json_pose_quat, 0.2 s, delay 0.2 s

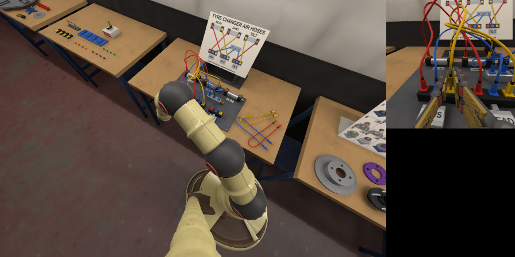R 654 379 99, 93 -28 -23, -28 -96 3, 12. Base. Camera 37 209 854, 41 7 -91, 18 -98 0
{"arm": {"position": [0.654, 0.379, 0.099], "rotation": [0.098, 0.776, -0.103, 0.614], "gripper": 0.012}, "base": [0.000, 0.000, 0.000]}

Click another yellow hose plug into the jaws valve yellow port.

{"arm": {"position": [0.663, 0.377, 0.096], "rotation": [0.097, 0.776, -0.102, 0.614], "gripper": 0.000}}
